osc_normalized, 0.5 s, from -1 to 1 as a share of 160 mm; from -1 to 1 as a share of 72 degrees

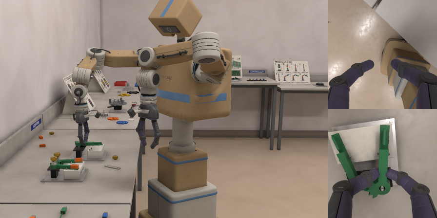R 433 -156 81, -5 4 -100, 61 79 0, 8, tips 0 -12 145, 0 12 145. L 350 341 190, -1 0 -100, 27 -96 0, 27, tips 0 22 146, 0 -22 146. Base. Camera 982 1628 602, -47 -86 -20, -88 47 1

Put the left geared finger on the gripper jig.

[0.000, 0.003, -0.081, -0.019, -0.027, 0.000, 1.00, 0.000, 0.000, 0.000, 0.000, 0.000, 0.000, 0.000, 0.000, 0.000, 0.000, 0.000, 0.000, 0.56, 0.000, 0.000, 0.000, 0.000, 0.000, 0.000, 0.000, 0.000, 0.000]
